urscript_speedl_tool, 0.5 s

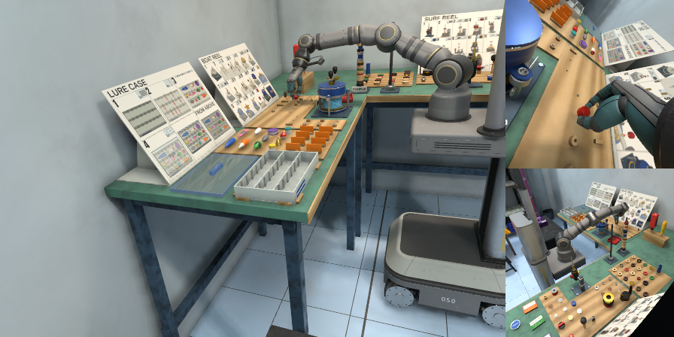R 136 363 1467, 0 100 0, -73 0 -68, 8, tips 13 25 104, 13 55 105, 5 37 56. Base. Camera 1223, -5 42 91, 99 11 0

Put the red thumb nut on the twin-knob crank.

speedl(in_tool([0.048, -0.007, -0.046, 0.00, 0.00, -0.64]), a=5)
rq_move(255)
set_thumb([0.002, 0.009, -0.002])
set_index([0.000, -0.010, -0.002])
set_middle([0.000, 0.000, -0.003])
set_base([0.000, 0.000, 0.000])
